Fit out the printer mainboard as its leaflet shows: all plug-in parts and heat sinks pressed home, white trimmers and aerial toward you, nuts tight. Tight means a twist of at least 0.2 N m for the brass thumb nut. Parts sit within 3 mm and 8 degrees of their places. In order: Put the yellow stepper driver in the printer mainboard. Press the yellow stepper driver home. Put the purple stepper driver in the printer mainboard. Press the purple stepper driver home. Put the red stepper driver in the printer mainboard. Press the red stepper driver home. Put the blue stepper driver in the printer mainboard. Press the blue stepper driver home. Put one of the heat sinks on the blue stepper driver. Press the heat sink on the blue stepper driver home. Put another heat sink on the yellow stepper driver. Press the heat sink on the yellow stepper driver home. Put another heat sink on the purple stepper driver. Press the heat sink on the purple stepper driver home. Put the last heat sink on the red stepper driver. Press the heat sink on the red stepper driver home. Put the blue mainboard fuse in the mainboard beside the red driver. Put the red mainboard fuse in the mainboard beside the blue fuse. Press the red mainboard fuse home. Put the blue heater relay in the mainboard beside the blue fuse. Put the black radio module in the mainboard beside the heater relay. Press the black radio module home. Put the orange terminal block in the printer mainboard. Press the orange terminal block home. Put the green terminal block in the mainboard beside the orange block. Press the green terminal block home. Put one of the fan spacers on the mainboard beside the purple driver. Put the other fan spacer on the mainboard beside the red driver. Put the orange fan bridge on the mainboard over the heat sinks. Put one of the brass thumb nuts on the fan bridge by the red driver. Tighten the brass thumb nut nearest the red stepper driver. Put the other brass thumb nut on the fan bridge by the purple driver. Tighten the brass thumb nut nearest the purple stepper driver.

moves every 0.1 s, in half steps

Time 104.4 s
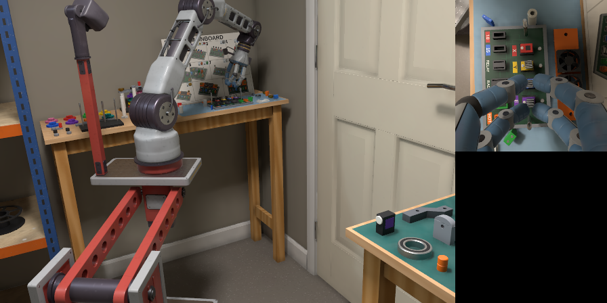C519 R501584740462591486462498593009t518487646i518512646m482511646r482488646e472503674

R504482521506534506500
R507492524507536508500t500499500i500502500r500498500
R511498526510536508500
R513502529507534508500t500501500
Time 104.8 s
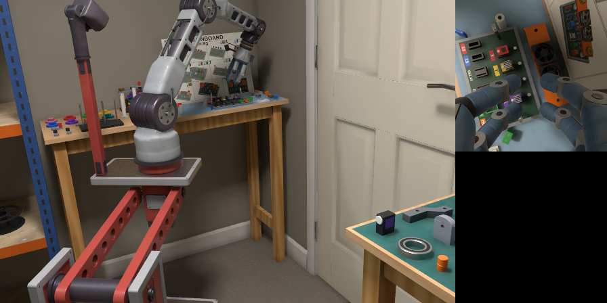C519 R502582746456590502488492599020t518482647i518518647m482517647r482483647e474503672

R515500528507534508500
R518500529508536509500t500501500i500499500m500499500r500501500
R522500529506536510500t500501500
R522502533505534511500
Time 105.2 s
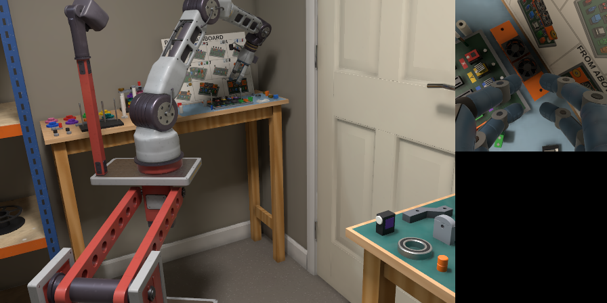C519 R506582753452586518514488598018t518483647i518517647m482517647r482483647e477504671

R525500534506534510500
R527500533506536510500
R530502533505536511500
R531502535505534511500
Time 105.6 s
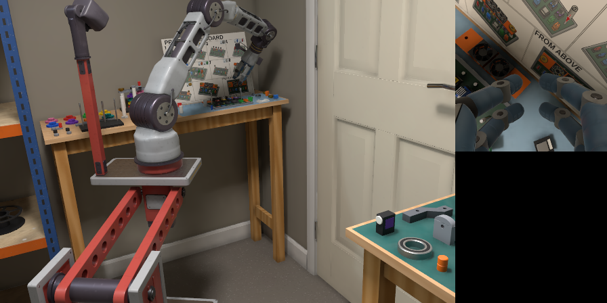C519 R511582761452581533541487590017t518484647i518517647m482517647r482484647e480506672

R533506536505534511500
R533508536504534514500
R535516535504534514500
R533526531504534514500
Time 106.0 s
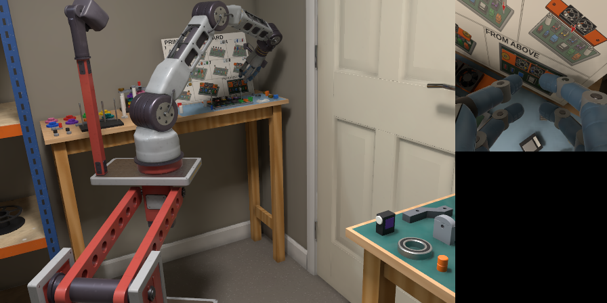C519 R519584769455576547563490577017t518484647i518517647m482516647r482484647e485511673

R531536523504532514500
R523542514505530511500
R513542506502518508500
R504534502
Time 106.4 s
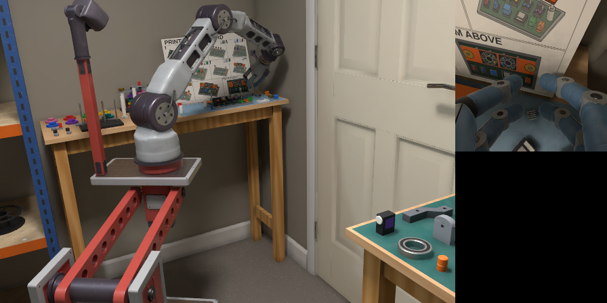C519 R524592773459571557578495563017t518484647i518517647m482516647r482484647e488514674

R501522502
hold
hold
hold
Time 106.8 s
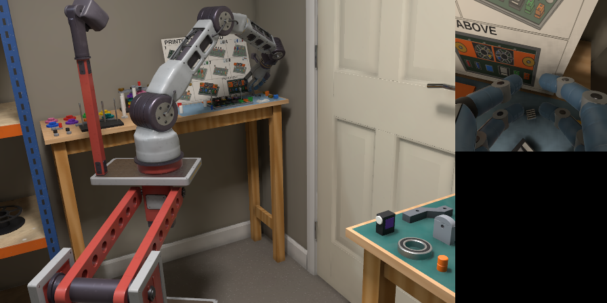C519 R524595773459571557578495563017t518484647i518517647m482516647r482484647e488515675

R501514497
R502528496
R503526498
R502514499t500502500i500497500m500497500r500502500
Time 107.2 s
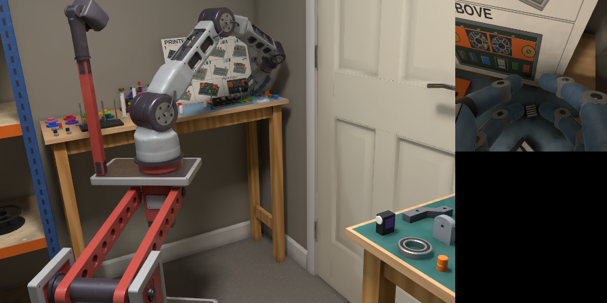C519 R524599772459571557578495563017t518484647i518517647m482516647r482484647e489516675

Rt500505500i500494500m500494500r500505500
R500504500t500505500r500505500
Rt500505500i500494500m500494500r500505500
Rt500505500i500494500m500499500r500501500
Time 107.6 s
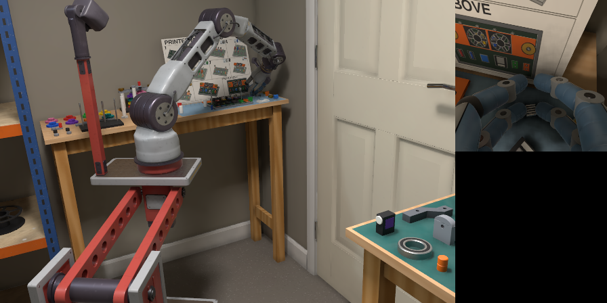C519 R524600772459571557578495563004t518490647i518510647m482512648r482487647e489516675

Rt500505500i500494499m500499499
Rt500505500i500495499r500500499
Rt500502499i500496498m500492498r500506498
Rt500504497i500491496m500487496r500512496
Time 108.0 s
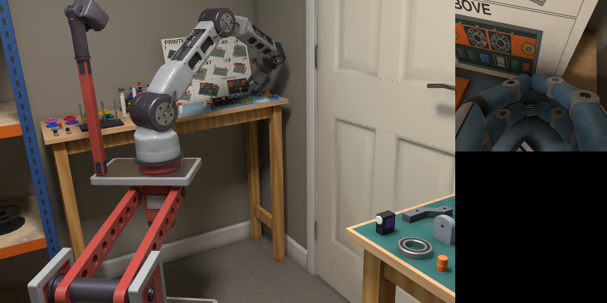C519 R524600772459571557578495563000t518493647i518507647m482511647r482487647e489516675

Rt500501498i500495497m500492497r500508497
R500496500i500496498r500507498
R500492500m500493497
R499488498
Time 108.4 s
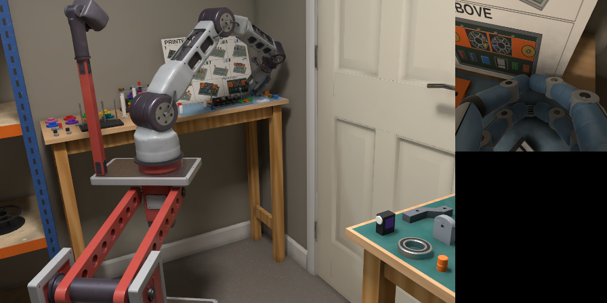C519 R524599772459571557578495563000t518492646i518505646m482509646r482489646e489516675

R499486498
R500490500
hold
hold
hold
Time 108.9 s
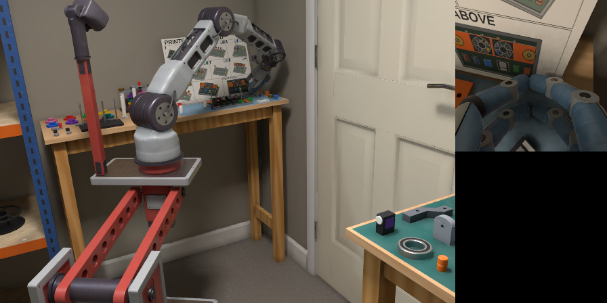C519 R524597772459571557578495563000t518492646i518505646m482508646r482491646e489515675

hold
hold
R500484500
R499464498
R493438492502500499500
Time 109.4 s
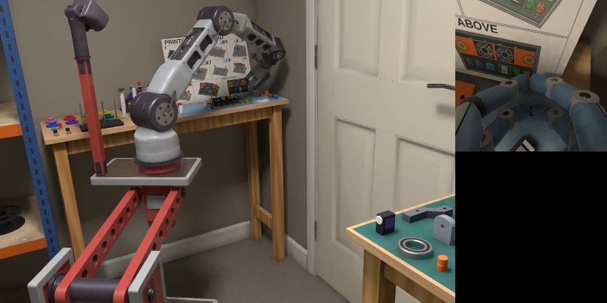C519 R524593772459571557578495563000t518492646i518505646m482508646r482490646e488514674

R481426484
R456440462503498501500
R434470442
R425488431502498503500
